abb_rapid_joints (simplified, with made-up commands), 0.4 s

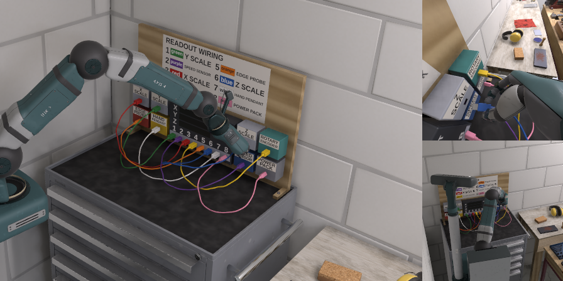R joints 27 38 85 23 81, 698 -280 151, 59 37 -72, 4 -90 -43, 5, tips 10 22 126, 21 45 119, 5 40 64. Torso joints 732. Base. Camera -671 -1324 1118, 67 57 -48, 67 -74 6
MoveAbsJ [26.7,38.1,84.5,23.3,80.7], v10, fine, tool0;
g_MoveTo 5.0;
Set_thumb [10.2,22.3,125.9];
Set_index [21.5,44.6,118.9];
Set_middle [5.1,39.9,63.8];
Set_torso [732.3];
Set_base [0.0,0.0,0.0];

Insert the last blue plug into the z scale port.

MoveAbsJ [26.5,40.1,80.4,28.7,84.8], v60, fine, tool0;
g_MoveTo 0.0;
Set_thumb [14.0,35.2,124.2];
Set_index [19.2,35.6,113.5];
Set_middle [5.0,39.5,64.4];
Set_base [0.1,0.0,0.0];
